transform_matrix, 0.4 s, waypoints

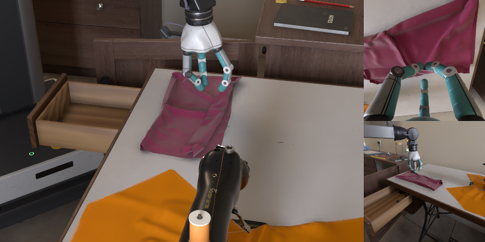R 940 169 813, 8 5 -100, 0 100 5, 26, tips 0 -11 147, 10 5 147, -35 20 147. Camera 1883 -502 1458, -71 46 -54, 54 84 0
matrix: -0.997 -0.005 0.083 0.940 0.000 0.999 0.052 0.169 -0.083 0.051 -0.995 0.813; gripper: 0.026; thumb: 0.000 -0.011 0.147; index: 0.010 0.005 0.147; middle: -0.035 0.020 0.147

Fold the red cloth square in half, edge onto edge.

matrix: -0.996 -0.053 0.075 0.959 -0.050 0.997 0.053 0.147 -0.078 0.049 -0.996 0.812; gripper: 0.014; index: 0.009 0.005 0.147; middle: -0.019 0.011 0.147
